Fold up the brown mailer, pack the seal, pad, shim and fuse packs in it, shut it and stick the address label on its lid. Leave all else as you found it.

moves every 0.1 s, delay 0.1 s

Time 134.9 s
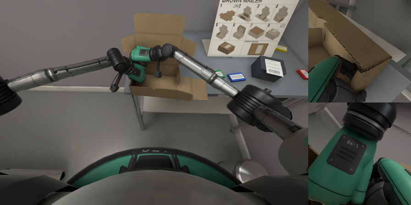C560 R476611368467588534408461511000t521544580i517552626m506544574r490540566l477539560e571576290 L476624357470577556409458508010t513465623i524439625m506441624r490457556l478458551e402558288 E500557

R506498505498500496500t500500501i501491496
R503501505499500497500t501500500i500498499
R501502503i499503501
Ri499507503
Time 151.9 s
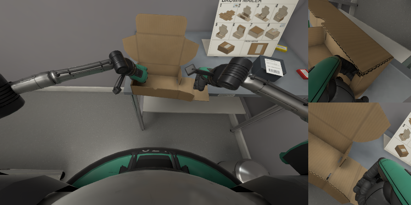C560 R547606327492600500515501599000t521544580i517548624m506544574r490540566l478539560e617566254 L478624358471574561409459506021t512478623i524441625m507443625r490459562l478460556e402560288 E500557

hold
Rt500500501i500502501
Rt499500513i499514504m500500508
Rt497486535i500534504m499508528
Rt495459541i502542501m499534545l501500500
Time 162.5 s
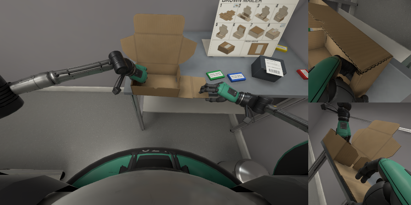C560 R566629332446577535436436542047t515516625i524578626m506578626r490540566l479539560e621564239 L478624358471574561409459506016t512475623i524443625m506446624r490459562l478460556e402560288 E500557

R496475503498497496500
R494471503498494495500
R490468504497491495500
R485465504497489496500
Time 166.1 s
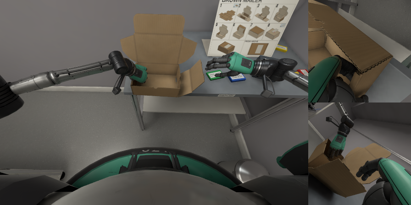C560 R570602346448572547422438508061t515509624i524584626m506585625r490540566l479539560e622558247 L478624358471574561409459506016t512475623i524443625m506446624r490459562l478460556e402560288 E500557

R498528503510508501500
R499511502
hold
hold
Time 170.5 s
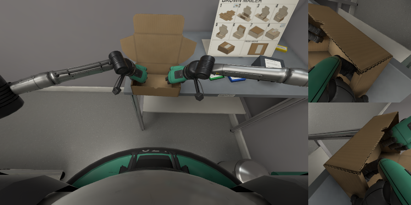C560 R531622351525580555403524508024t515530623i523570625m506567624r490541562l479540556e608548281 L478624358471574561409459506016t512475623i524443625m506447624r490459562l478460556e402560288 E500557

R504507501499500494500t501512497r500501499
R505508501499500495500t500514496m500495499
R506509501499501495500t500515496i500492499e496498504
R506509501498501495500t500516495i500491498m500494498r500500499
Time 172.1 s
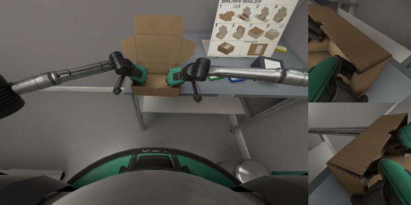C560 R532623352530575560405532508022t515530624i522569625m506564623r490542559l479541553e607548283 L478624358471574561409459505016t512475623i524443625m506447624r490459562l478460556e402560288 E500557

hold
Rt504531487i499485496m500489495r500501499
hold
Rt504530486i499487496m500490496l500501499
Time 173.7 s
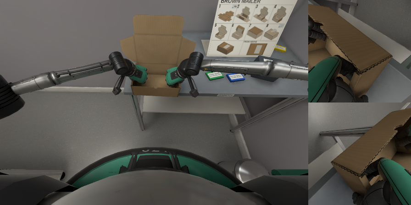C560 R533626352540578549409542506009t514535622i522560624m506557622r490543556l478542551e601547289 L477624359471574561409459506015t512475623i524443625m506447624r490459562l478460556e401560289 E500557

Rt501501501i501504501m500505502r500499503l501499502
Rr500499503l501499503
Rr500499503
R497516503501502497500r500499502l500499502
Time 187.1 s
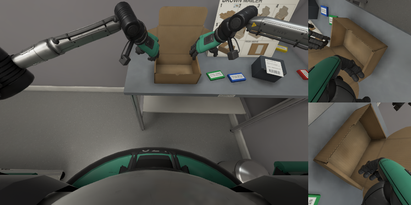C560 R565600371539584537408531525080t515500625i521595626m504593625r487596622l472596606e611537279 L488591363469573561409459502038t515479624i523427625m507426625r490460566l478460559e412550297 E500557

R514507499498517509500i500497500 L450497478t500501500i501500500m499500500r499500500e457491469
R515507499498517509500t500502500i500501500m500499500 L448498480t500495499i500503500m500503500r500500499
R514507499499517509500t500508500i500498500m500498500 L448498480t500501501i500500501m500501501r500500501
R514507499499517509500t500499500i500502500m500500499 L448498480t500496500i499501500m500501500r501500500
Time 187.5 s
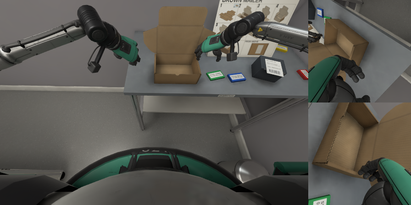C560 R571603370535590526414521547075t515503625i521593626m504592625r487592621l472593607e613537276 L467590354469573561409459502033t515476624i524429625m506428625r490460565l478460559e393548284 E500557

R514507498498517509500t500504500i500498500m500498500 L448498481t500502500r500500501
R515506499498517509500t500496499i500499499m500501500l501498501 L448498481t500502500
R515507499498517509500 L448498481i501500500
R514508498498516509500t500497500 L449498481
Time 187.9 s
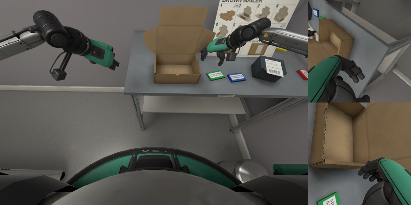C560 R577606369528595515426511566072t515504624i521591625m504591625r487592621l472593608e616539273 L446589347469573561409459502034t515477624i523429625m506428625r490460566l478460559e379543266 E500557

R514507498498516509500l500501500 L449498481
R514506499499516508500 L452499482
R511505499499513506500 L469499489
R508503500499509505500
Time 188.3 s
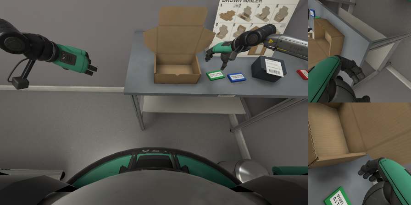C560 R582609368519598508442505581074t515502624i521591625m504592625r487592621l473593608e617540270 L426589340469573561409459502034t515478624i524429625m506428625r490460566l478460559e372535247 E500557

R504503501499506504500
R499503502500504503500e499519496 L501500501
R502502500500505503500e498535492
R507502498499507503500e496543488
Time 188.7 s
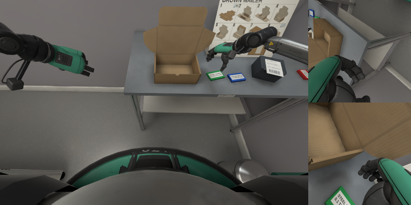C560 R582611368514599506449502586074t515502624i521591625m504592625r487592621l473593608e618543268 L425589339469573561409459502034t515478624i524429625m506428625r490460566l478460559e372534244 E500557

R511502498499509504500e492546487
R511503499499509505500e488545488 L500499500
R512504499499510505500e485541490
R512504500499512505500e479543491
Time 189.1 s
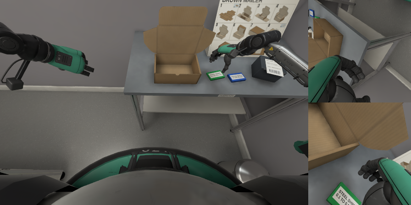C560 R586612367508600503460501591074t515502624i521591625m504592625r487592621l473593608e615561264 L425588339469573561409459502034t515478624i524429625m506428625r490460566l478460559e372534245 E500557

R514506499499515507500e472546492
R513506497499512506500e476535494
R507503498499506503500e487516498
hold
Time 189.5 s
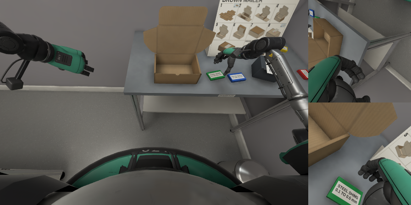C560 R591614366500600500476500597074t515503624i521591625m504592625r487592621l473593608e605578260 L425588339469573561409459502034t515478624i524429625m506428625r490460566l478460559e372534245 E500557

R499499501500500499500
hold
hold
R500508502
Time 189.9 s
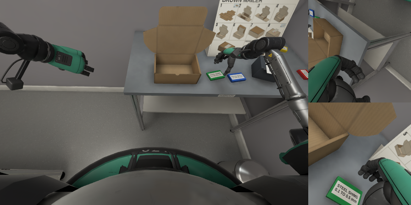C560 R591614366500600500476500597074t515503624i521591625m504592625r487592621l473593608e604579261 L425588339469573561409459502034t515478624i524429625m506428625r490460566l478460559e372534245 E500557

R500521505
R499531505
R499533504
R500523502
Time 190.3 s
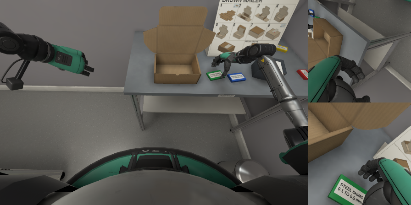C560 R590623368500600500476500597074t515503624i521591625m504592625r487592621l473593608e602580261 L425588339469573561409459502034t515478624i524429625m506428625r490460566l478460559e372534245 E500557

R500510500
hold
hold
hold
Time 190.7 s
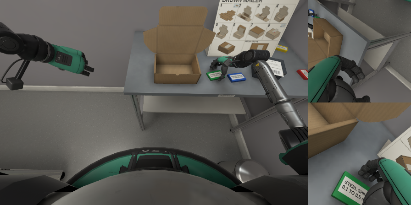C560 R590628368500600500476500597074t515503624i521591625m504592625r487592621l473593608e601582261 L425588339469573561409459502034t515478624i524429625m506428625r490460566l478460559e372534245 E500557

hold
R500500500
R500501500
hold
R500502500
hold
R500502500
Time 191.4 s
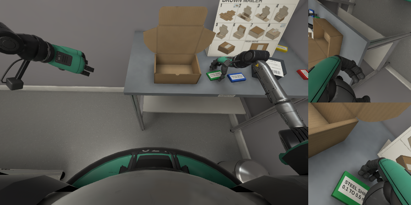C560 R591628368501600500476500597074t515503624i521591625m504592625r487592621l473593608e601582261 L425588339469573561409459502034t515478624i524429625m506428625r490460566l478460559e372534245 E500557

Rt500504500i500495500m500496500r500496500l500497501
R499501500t500509500i500489500m500490500r500490500l500491501
Rt500512500i500487500m500488500r500488500l500489501
R500500500t500511500i500493500m500488500r500489500l500490500
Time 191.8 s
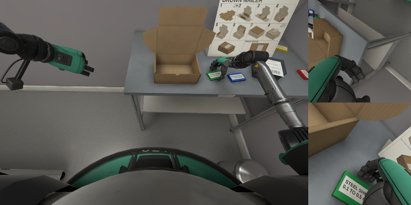C560 R590629368501600500476500597065t515506624i521586625m504587625r487587621l473588609e600582261 L425588339469573561409459502034t515478624i524429625m506428625r490460566l478460559e372534245 E500557

Rt500503500i500499500m500495500r500495500l500495500
Ri500498500m500501500r500499500l500496500
R500501500t500508499i500495500m500500499l500498500
Rt500515499i500493500m500498499r500499500
R500502499t500515499m500496500
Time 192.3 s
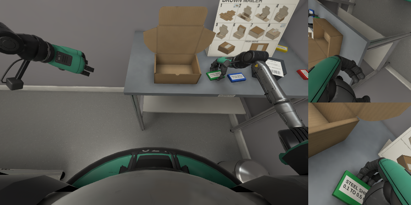C560 R590629368501600500476500597056t515510624i521580625m504580625r487579622l473577609e600582261 L425588339469573561409459502034t515478624i524429625m506428625r490460566l478460559e372534245 E500557

Rt500516498i500491499m500495499l500498500
Rm500494499
hold
hold
hold
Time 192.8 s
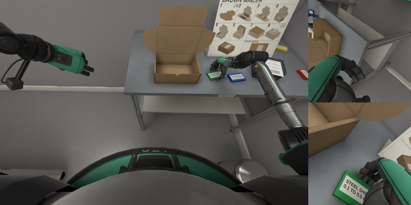C560 R590629368501600500476500597054t515511624i521579625m504580625r487579622l473576609e601582261 L425588339469573561409459502034t515478624i524429625m506428625r490460566l478460559e372534245 E500557

R500488500
R500476501
R501465501
R500461499
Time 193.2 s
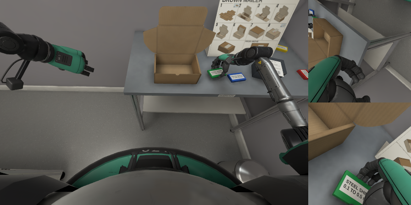C560 R590623368501600500476500597054t515511624i521579625m504580625r487579622l473575609e601581261 L425588339469573561409459502034t515478624i524429625m506428625r490460566l478460559e372534244 E500557

R497454499500499501500
R492452500e500493510
R477463501500498500500e485506514
R461477501499497500500e470517516
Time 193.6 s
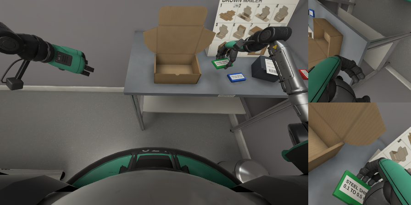C560 R588605368500600501475499597054t515511624i521579625m504580625r487579622l473575609e603577264 L425588339468573561409459502034t515478624i524429625m506428625r490460566l478460559e372534245 E500557

R450490501499496500500e461521516
R447495501500496500500e459520514
R447499501500496500500e459517512
R448501501500497500500e461514511
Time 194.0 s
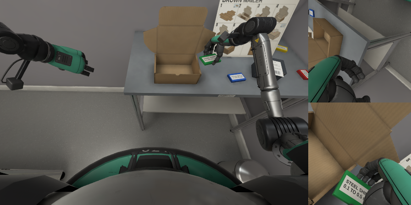C560 R568601369500600500470500595054t515511624i521579625m504580625r487579622l473575609e590585270 L425588339469573561409459502034t515478624i524429625m506428625r490460566l478460559e372534245 E500557

R449505501500496500500e463511508
R452514501500496500500e466511503
R463527501500496500500
R476541500500497500500
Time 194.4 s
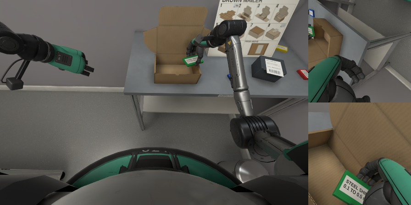C560 R547604370500600500464500593054t515511624i521579625m504580625r487579622l473575609e574590273 L425588339469573561409459502034t515478624i524429625m506428625r490460566l478460559e372534245 E500557

R489549500500498500500
R497550500500498500500
R500538500
R500523500t501512499i500493499m500497499
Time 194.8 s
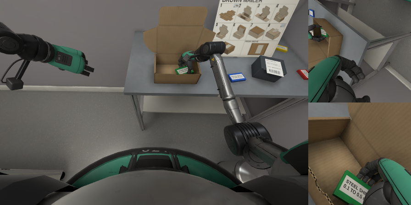C560 R543624370500600500461500592054t515511624i521579625m504580625r487579622l473575609e570594269 L425588339469573561409459502034t515478624i524429625m506428625r490460566l478460559e372534245 E500557

R500510499t500504500i500498500m500499500r500499500
Rt500499500i500501500m500501500r500501500l500501500
Rt500499500i500501500m500501500r500502500l500502500
R501500500t500498500i500502500m500502500r500503500l500503500
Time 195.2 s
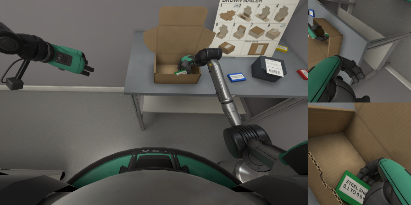C560 R543628370500600500461500592057t515509624i521581625m504581625r487580622l473576609e570595267 L425588339469573561409459502034t515478624i524429625m506428625r490460566l478460559e372534245 E500557

Rt500498500i500502500m500502500r500503500l500503500
Rt500496500i500504500m500504500r500504500l500504500
Rt500497500i500503500
Rt500499500
hold
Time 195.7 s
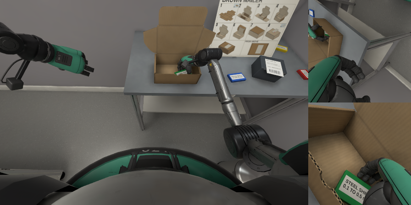C560 R543628370500600500461500592064t515506624i521585625m504585625r487585622l472581609e570595267 L425588339469573561409459502034t515478624i524429625m506428625r490460566l478460559e372534245 E500557

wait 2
R500479500t500496500i500506500m500505500r500506500l501507500
R500457500l501508500
R504446500500502500500t500498500i500504500m500504500
R509450498500504500500l500503499
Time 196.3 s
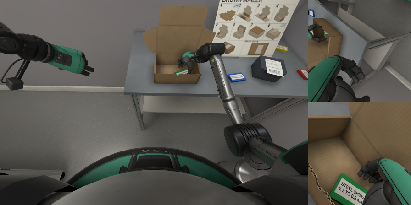C560 R543620370500600500461500592071t515503624i521589625m504589625r487590622l473588609e570594269 L425588339469573561409459502034t515478624i524429625m506428625r490460566l478460559e372534245 E500557

R523458497500504500500l499503499
R536469496500504500500
R547483496499504500500
R551493495499504500500
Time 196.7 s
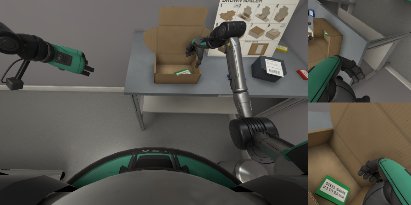C560 R552602369500600501466499594072t515503624i521590625m504590625r487591622l473590609e575591272 L425588339469573561409459502034t515478624i524429625m506428625r490460566l478460559e372534245 E500557

R553499495500504500500
R552500495500504500500
R552500495500504500500
R552499495500504500500
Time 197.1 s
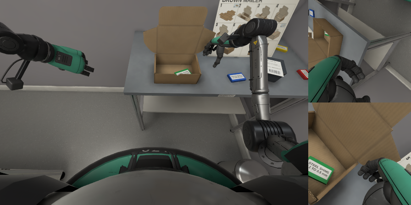C560 R573601367500600500472500596072t515503624i521590625m504590625r487591622l472591609e583589269 L425588339469573561409459502034t515478624i524429625m506428625r490460566l478460559e372534245 E500557

R553500495500505500500
R553500495500505500500
R552500495500504499500
R552501495500504499500
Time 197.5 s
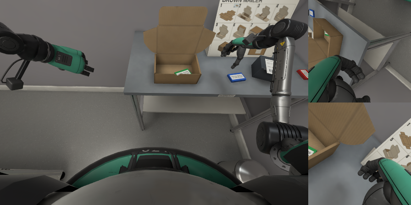C560 R595601364499600500478499598072t515503624i521590625m504590625r487591622l472591609e591587266 L425588339469573561409459502034t515478624i524429625m506428625r490460566l478460559e372534245 E500557

R551506495500504500500
R546515496500504500500
R531530497
R515540499e495507495
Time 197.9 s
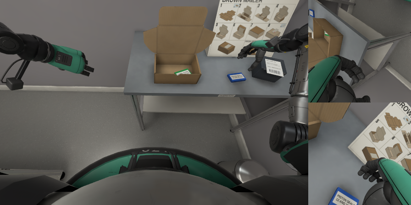C560 R616603362499600500484500599072t515503624i521590625m504590625r487591622l472591609e597583265 L425588339469573561409459502034t515478624i524429625m506428625r490460566l478460559e372534245 E500557

R504530500
R501512500
hold
hold
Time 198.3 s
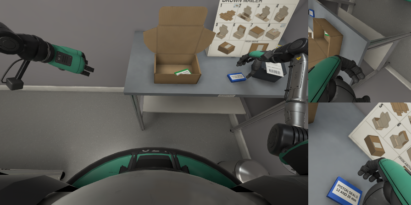C560 R620615362500600500484500599072t515503624i521590625m504590625r487591622l472591609e596585263 L425588339469573561409459502034t515478624i524429625m506428625r490460566l478460559e372534245 E500557

R499511503
R498524505
R498531505
R499529503
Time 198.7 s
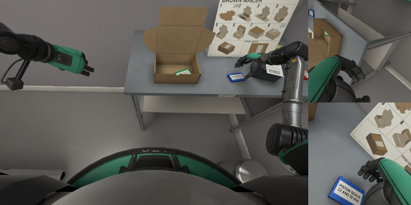C560 R619620363500600500484500599072t515503624i521590625m504590625r487591622l472591609e595586264 L425588339469573561409459502034t515478624i524429625m506428625r490460566l478460559e372534245 E500557

R499519501
hold
hold
hold
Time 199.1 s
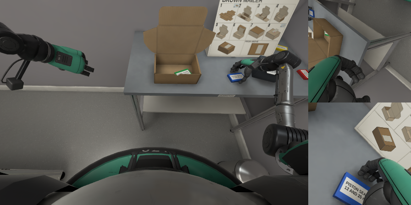C560 R619628364500600500484500599072t515503624i521590625m504590625r487591622l472591609e593587264 L425588339469573561409459502034t515478624i524429625m506428625r490460566l478460559e372534245 E500557

hold
R500500500
R500501500
R500502500
R500502500
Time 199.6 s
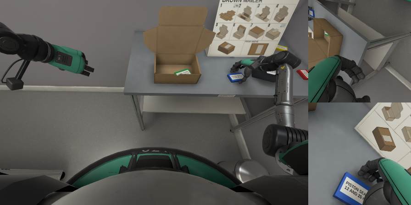C560 R619628364500600500484500599072t515503624i521590625m504590625r487591622l472591609e593587263 L425588339469573561409459502034t515478624i524429625m506428625r490460566l478460559e372534245 E500557

R500501500
R500501500t500503500i500498500m500497500r500497500l500497501
Rt500509500i500492500m500492500r500492500l500491501
Rt500513500i500488500m500488500r500488500l500489500
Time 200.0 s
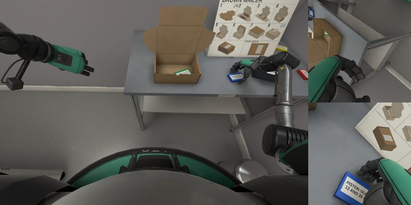C560 R619629364500600500484500599070t515504624i521589625m504589625r487589622l472589609e593587264 L425588339469573561409459502034t515478624i524429625m506428625r490460566l478460559e372534245 E500557

Rt500512500i500488500m500488500r500488500l500491499
R501501500t500503500i500499500m500499500r500495500l500498499
R501502500t500508500i500499500m500500499l500499500
Rt500514498i500496499m500499499r500499500
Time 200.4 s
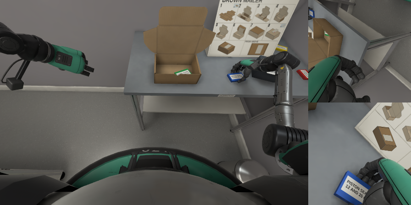C560 R619629364500600500484500599053t516512624i521580626m504580625r487579622l473579609e593587264 L425588339469573561409459502034t515478624i524429625m506428625r490460566l478460559e372534245 E500557

Rt500515498i500494499
Rt500515498i500492499m500495500l500499500
R500502500500500500500t500515498i500491499r501497499l500498500
Rm500494499
Rm500495499
Rr500498500l500499500
R500498500
R500489500
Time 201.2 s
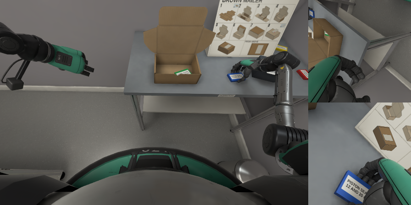C560 R619629364500600500484500599050t516514624i521579625m504579625r488579621l473576609e593587264 L425588339469573561409459502034t515478624i524429625m506428625r490460566l478460559e372534245 E500557

R500477501
R500467501
R499461500
R497455500
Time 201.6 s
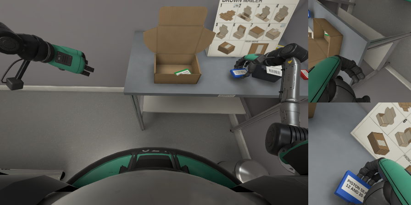C560 R619619364500600500484500599050t516514624i521579625m504579625r487579622l472576609e595585264 L425588339469573561409459502034t515478624i524429625m506428625r490460566l478460559e372534245 E500557

R491452500499499500500
R474462502499497500500
R458477503500496500500
R447491503500495501500e484510504
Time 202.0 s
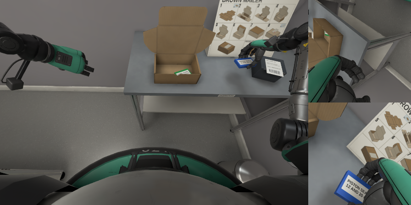C560 R612602365501600500482500598050t516514624i521579625m504579625r487579622l472576609e596582266 L425588339468573561409459502034t515478624i524429625m506428625r490460566l478460559e372534245 E500557

R445497503500495501500e481511504
R444499504500495501500
R445500504500496500500t499515498
R445500504499496500500
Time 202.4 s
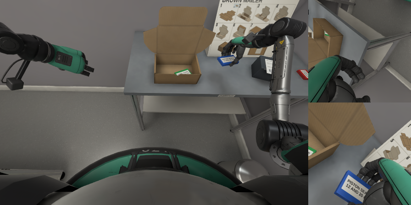C560 R589601366500600500475500597050t516514624i521579625m504579625r487579622l472576609e590586268 L425589339469573561409459502034t515478624i524429625m506428625r490460566l478460559e372534245 E500557

R445500503499495500500
R444499504500495501500
R445500504500495501500
R445502504500496501500
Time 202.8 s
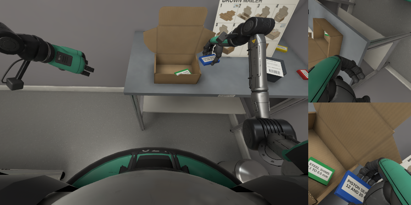C560 R566601368500600500469500595050t515514624i521579625m504579625r487579622l472576609e582589271 L425589339468573561409459502034t515478624i524429625m506428625r490460566l478460559e372534245 E500557

R447507503500496500500
R455520503501495500500
R466534502501495500500
R481547501
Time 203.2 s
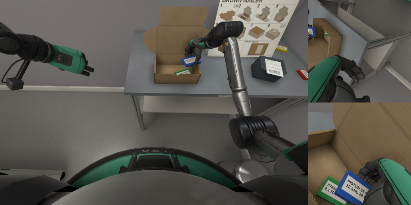C560 R546606370500600500463500593050t515514624i521579625m504579625r487579622l472576609e574590273 L425589339469573561409459502034t515478624i524429625m506428625r490460566l478460559e372534245 E500557

R494550500
R500540499
R501524499500500500500t499511499i500494500m501496500r500498500
R501510500t500504500i500498500m500499500r500499500
